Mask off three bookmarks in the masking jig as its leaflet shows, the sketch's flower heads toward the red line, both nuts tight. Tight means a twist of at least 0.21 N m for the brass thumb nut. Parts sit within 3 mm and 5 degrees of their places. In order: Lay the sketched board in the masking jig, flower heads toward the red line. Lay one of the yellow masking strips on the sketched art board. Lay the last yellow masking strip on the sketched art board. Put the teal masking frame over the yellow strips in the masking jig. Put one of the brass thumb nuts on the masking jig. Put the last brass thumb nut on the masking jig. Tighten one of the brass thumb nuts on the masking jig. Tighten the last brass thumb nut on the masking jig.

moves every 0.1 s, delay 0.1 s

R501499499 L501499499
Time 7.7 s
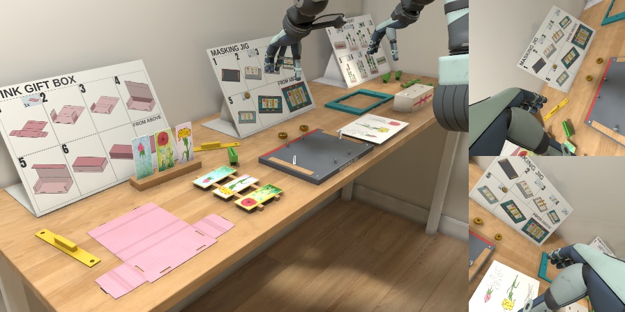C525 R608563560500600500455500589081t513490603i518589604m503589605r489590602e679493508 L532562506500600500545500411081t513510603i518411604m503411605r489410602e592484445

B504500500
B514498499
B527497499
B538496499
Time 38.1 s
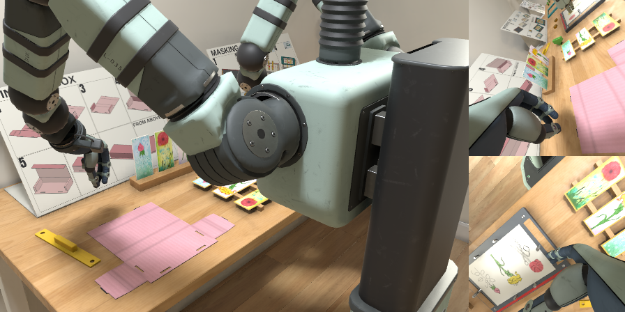C525 R535601513564537567474593473081t512490603i520589604m505590605r492534555e536497487 L432600441501600500477500403004t512469605i520452606m505452605r492466555e450499380

L494506493500506501500t500502500i500499500m500499500
L486513486500512501500t500505500i500496500m500495500
L478519480500517500500t500508500i500492500m500492500
L475520477501519500500t500510500i500490500m500490500
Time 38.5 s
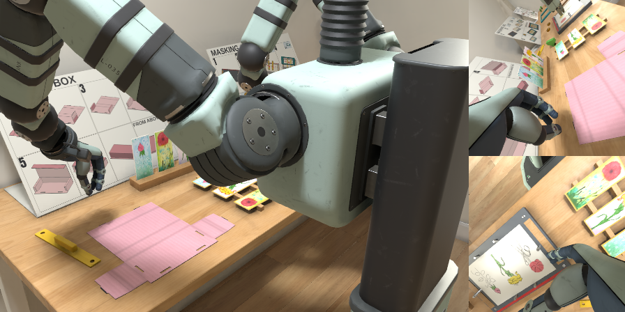C525 R535601513564538567474593473081t512490603i520589604m505590605r492534555e536497487 L429603438500600500469500405007t512470605i520451606m505451605r492466555e448502379

L477520478500518500500t500511500i500489500m500490500
L482517482500515500500
L488512486500512500500
L492507490500508500500
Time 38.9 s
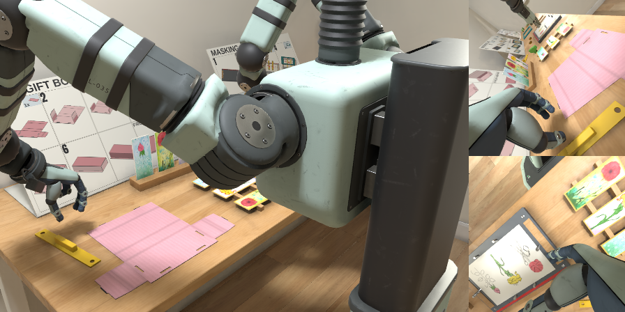C525 R535601513564537568474593473081t512490603i520589604m505590605r492534555e536497487 L419612429500600500445500417032t512483605i520438606m505439605r492466555e440512380

L496503495
L500501499500501501500
hold
L502499500
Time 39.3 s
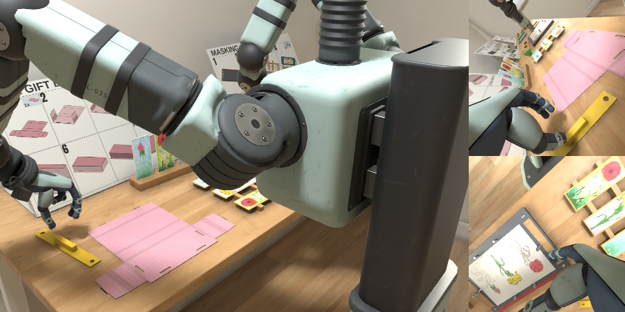C525 R535601513564537568474593473081t512490603i520589604m505590605r492534555e536497487 L417614427500600500440500420033t512484605i520438606m505438605r492466555e438515380

L501500499
L500507498500499500500
L499515497
L499521497500498500500
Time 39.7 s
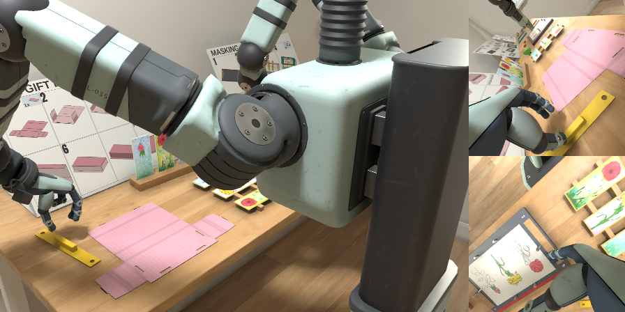C525 R535601513564537567474593473081t512490603i520589604m505590605r492534555e536497487 L417616426500600500441500419033t512484605i520438606m505438605r492466555e438515381

L499523498
L500522499
L501518500
L501510500
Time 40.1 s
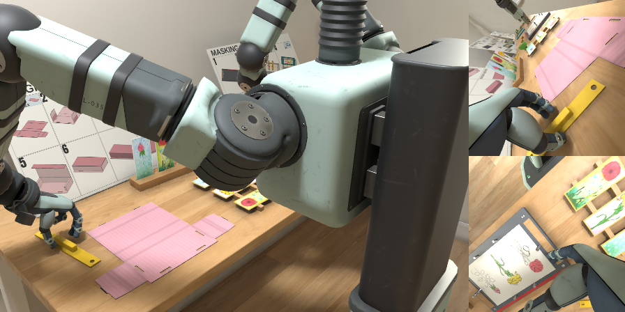C525 R535601513564537568474593473081t512490603i520589604m505590605r492534555e536497487 L416625425500600500442500418033t512484605i520438606m505438605r492466555e434522382

L501503500
hold
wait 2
Lt501496500i500503500m500502500
Lt501493500i500506500m500505500
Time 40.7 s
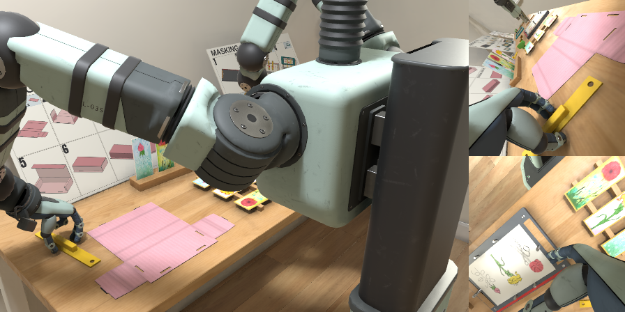C525 R535601513564537567474593473081t512490603i520589604m505590605r492534555e536497487 L416627426500600500442500418033t512484605i520438606m505438605r492466555e433524383

Li500506500m500505500
Lt500495500i500506500m500505500
Lt500496500i500506500m500505500
Lt500496500i500506500m500505500
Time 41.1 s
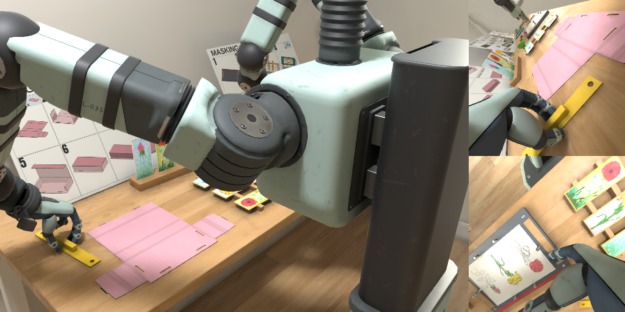C525 R535601513564537567474593473081t512490603i520589604m505590605r492534555e536497487 L416627426500600500442500418020t513476605i520445606m505444605r492466555e433524383

Lt500495500i500507500m500505500
Lt500495500i500507500m500505500
Lt500499500i500507500m500501500
Lt500492497i499505498m500504498r500500499
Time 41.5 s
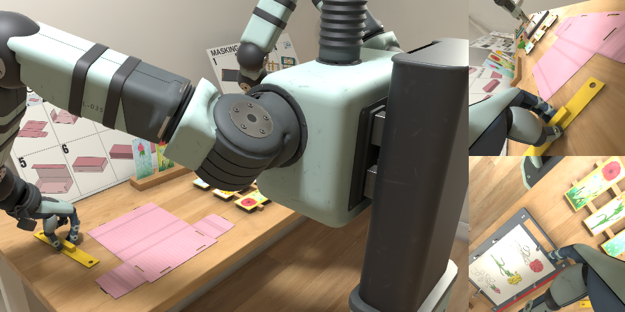C525 R535601513564537567474593473081t512490603i520589604m505590605r492534555e536497487 L416627426500600500442500418011t513474605i521451607m505448606r492466555e433524383

Lt501484494i498508496m499507496r500500497
Lt502477490i497510494m499509495
Lt503479492
Lt503479492i497513495m500508497r500500498
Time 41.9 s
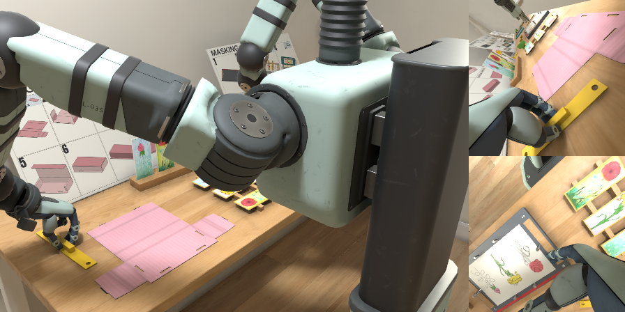C525 R535601513564537567474593473081t512490603i520589604m505590605r492534555e536497487 L416627426500600500442500418008t512472604i521450606m505451604r492466553e433524383

Lr500500498
Lr500500498
hold
L501498500r500500498
L501490500
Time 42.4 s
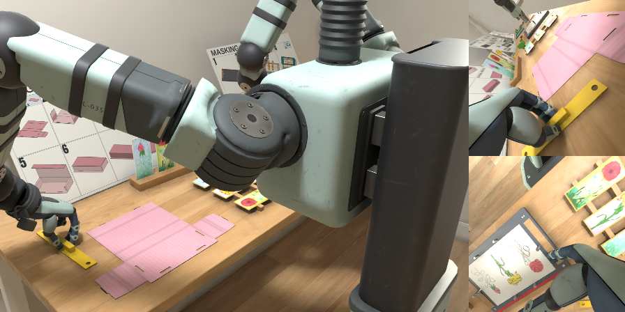C525 R535601513564537568474593473081t512490603i520589604m505590605r492534555e536497487 L416627426500600500442500418008t512471604i520450606m505451605r492466550e433524383

L502481499500499500500
L504470498500498500500i498511496m499509496r500499498
L508463495500496500500
L518460488500490500500
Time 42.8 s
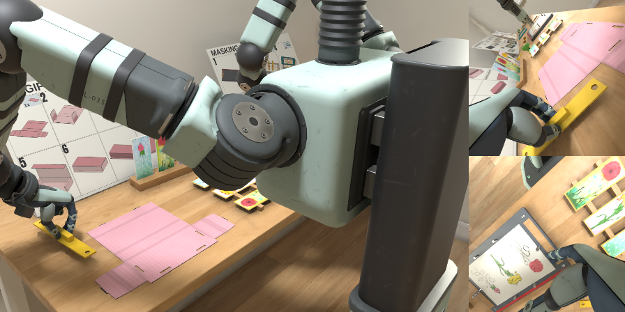C525 R535601513564537567474593473081t512490603i520589604m505590605r492534555e536497487 L416618425500600500444500417007t512471604i520452606m505451605r492465548e436519381

L528463481499483500500e530461471
L533469477500480500500e533464468
L532477478500481500500
L524484483500485500500e525478489
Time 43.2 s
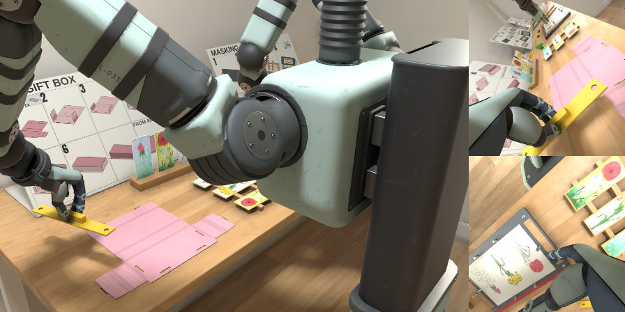C525 R535601513564537567474593473081t512490603i520589604m505590605r492534555e536497487 L427604417500600501465501406007t512471604i520452606m504451605r492465547e448503370

L516489489499490499500e518484501
R500500501 L508494495e509492504
L504498499500499500500e502498503
hold
